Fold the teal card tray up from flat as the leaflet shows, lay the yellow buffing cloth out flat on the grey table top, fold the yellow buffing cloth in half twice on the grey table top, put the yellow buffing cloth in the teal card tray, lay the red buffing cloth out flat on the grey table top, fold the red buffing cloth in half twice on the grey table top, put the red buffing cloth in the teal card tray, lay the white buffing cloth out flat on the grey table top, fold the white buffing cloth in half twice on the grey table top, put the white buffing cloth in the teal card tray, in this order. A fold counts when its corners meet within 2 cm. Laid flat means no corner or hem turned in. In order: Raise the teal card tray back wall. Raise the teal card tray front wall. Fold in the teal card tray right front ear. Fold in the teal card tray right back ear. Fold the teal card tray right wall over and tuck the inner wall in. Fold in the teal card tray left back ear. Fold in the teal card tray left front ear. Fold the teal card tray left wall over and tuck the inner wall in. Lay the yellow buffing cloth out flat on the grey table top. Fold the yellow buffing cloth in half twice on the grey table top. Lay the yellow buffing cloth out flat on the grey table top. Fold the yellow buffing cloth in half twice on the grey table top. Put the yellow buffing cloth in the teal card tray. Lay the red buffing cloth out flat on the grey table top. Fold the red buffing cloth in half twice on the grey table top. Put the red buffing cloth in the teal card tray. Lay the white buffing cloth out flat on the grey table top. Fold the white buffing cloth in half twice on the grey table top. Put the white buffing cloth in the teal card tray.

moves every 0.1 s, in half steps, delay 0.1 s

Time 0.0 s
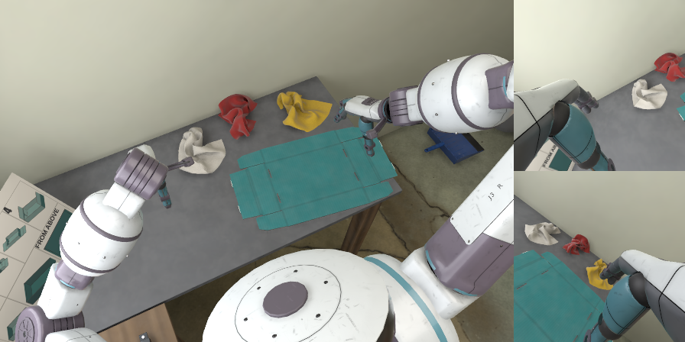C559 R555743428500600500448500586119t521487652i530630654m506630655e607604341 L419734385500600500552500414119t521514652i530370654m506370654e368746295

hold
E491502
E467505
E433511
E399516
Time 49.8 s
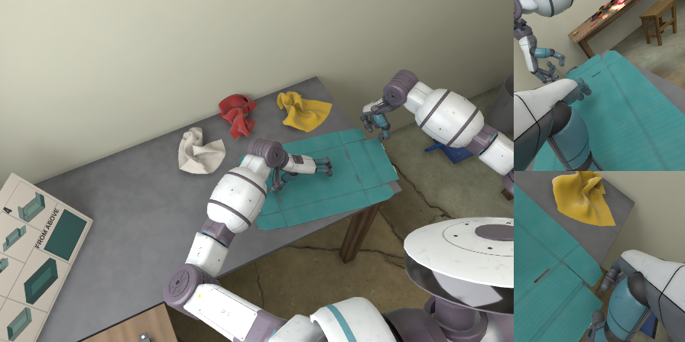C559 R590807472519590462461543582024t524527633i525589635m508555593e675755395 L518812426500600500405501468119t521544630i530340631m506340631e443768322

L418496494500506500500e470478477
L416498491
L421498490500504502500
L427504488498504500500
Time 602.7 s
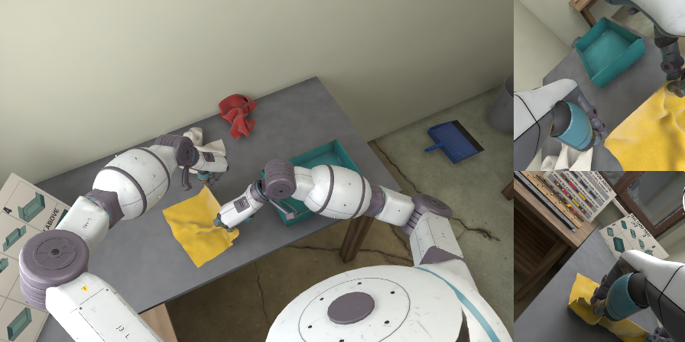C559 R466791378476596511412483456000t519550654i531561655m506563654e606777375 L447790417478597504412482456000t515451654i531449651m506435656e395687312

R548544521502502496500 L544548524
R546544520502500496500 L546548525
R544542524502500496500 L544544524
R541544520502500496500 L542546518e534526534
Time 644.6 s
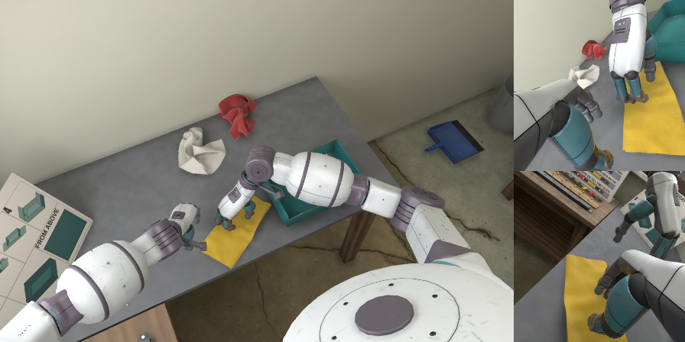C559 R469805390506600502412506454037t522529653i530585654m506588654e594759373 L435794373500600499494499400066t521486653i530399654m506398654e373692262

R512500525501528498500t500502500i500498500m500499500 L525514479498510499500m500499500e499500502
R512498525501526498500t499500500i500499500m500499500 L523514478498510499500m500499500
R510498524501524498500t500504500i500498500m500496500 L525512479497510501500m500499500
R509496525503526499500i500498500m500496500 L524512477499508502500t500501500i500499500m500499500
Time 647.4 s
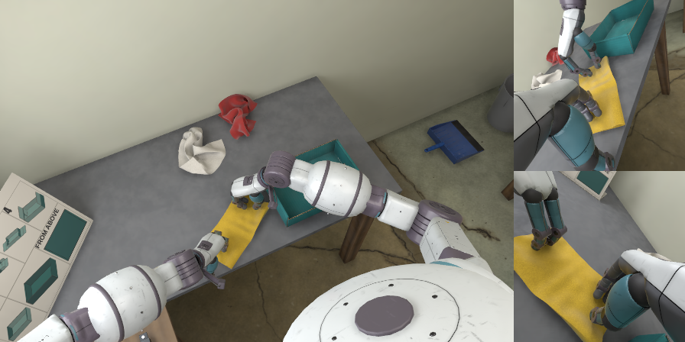C559 R477811406508600498403508525018t522539654i530576654m506578655e605764365 L452811357499600497473497404074t521489653i530395654m506394654e374701261

R492506502501492498500i500504501 L507502495498492499500
R490504501501492498500 L510502494498492499500
R487504502500490500500i501505501 L513502493499490502500
R485504503500488500500 L514502492499488502500
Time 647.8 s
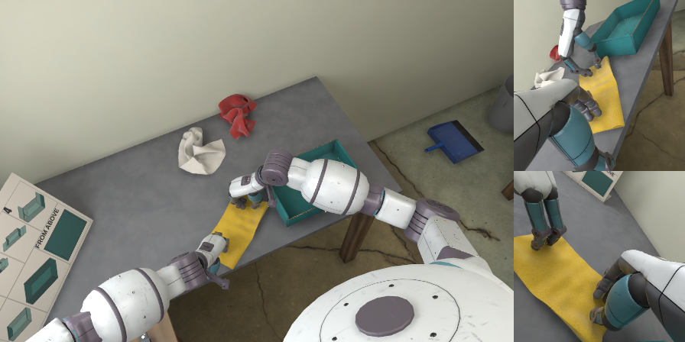C559 R476811406509600499402509520018t522539654i530576654m506577655e603764366 L453811356500600497478497402074t521489653i530395654m506394655e374703260

R483504502500486500500i501505501 L516502491500486500500t500499500m499501500
R481506501498484499500i500505501 L517504489505484498500
R479506500498484499500 L520508488513482498500i500501500m500502499
R476504498500482500500 L519512485522482498500
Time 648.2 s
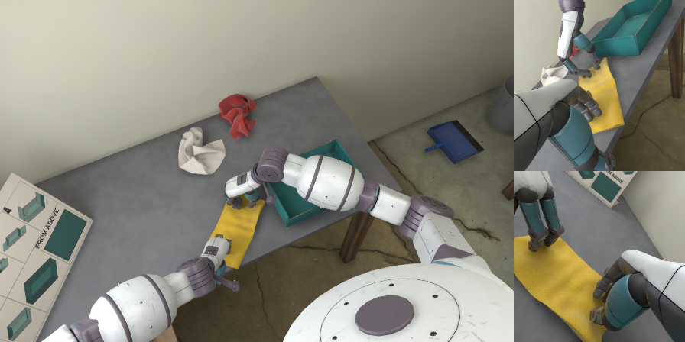C559 R472811407509600499401509509018t522539654i530576654m506577654e599763368 L457811354500600500489500401073t521489653i530395654m505395655e375709258

R474504497500482500500 L521514482528482499500t500498500i500502500
R472504496501482498500 L521514482532480499500
R472504494501480498500i500505502 L524516486534480500500t500499500e525580450
R473506492500478500500 L523516487535478503500t500496500i500503500m500502500
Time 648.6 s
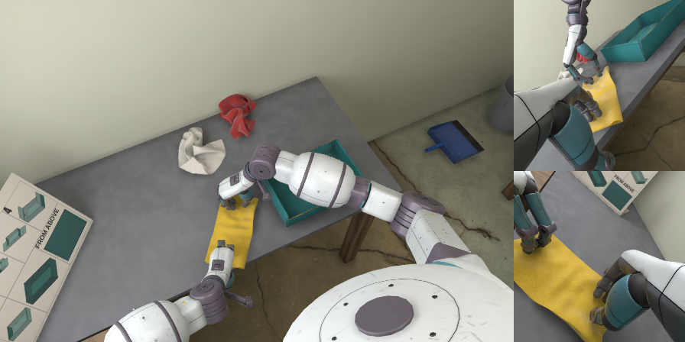C559 R467811406509600501400509496019t522539654i530577654m506578655e594762370 L461813351500598519503519402071t521487653i530397654m506396654e377724247

R473506492498480499500 L524514490534478505500t500499500i500502500m500501500
R472506489498480499500i500505501 L524514490536480506500
R470508488501480498500 L521514491535480507500t500496500i500503500m500501500e542572477
R471508486501482498500 L521514491533480506500t500499500i500502500
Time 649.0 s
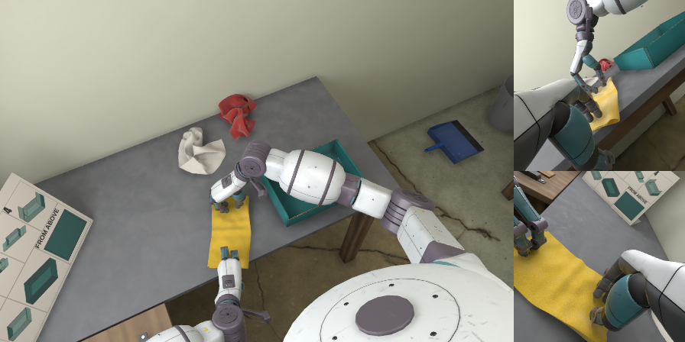C559 R461811404508600502402508481018t522539654i530577655m506578655e587761372 L466816350493591541516542411067t522486653i530399654m506397654e384740239

R472506485500482500500 L521512495530480507500t500497500i500503500m500504500
R476506482498482499500 L521514495529482509500t500498500m500505500
R477506483501484498500 L518510496527484510500t500497500i500503500e544558503
R478506481500484500500 L516510495524484511500t500499500i500501500m500499500
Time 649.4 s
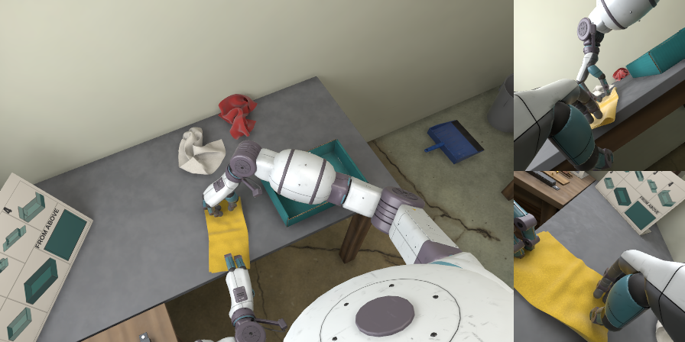C559 R456811402508600503405509469019t522539654i530577654m506578655e580760373 L469818349482580557525560424060t522482653i530402654m506401654e393753236

R482506483500486500500i500506502 L514508499522486510500t500495500i500504500m500501500
R484506487501488498500 L512508499519488508500t500498500i500502500m500503500
R487506486501490498500 L509506500515490506500i500501500m500501500
R488508489498492499500i501505501 L507504499511492506500t500495500i500503500m500502500
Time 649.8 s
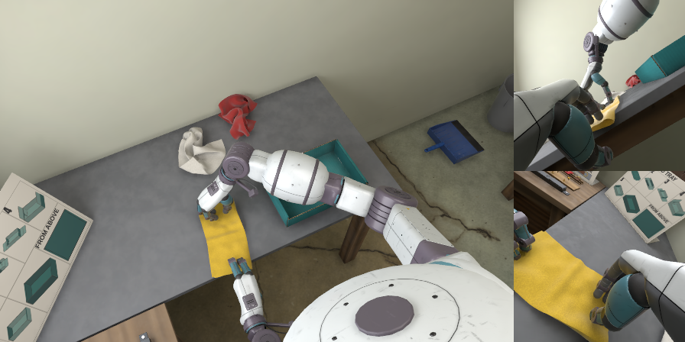C559 R452811399508600504408509461019t522539654i529578655m506578655e576759374 L471819349472569566528572436054t522479653i530405654m506403654e401763237

R491508491 L505502498509494505500t500499500i500501500m500502500e518516510
R495508493501496498500 L503504499505494503500t500498500i500501500m500501500
Lt499502500i500499500m500501500
R499508497
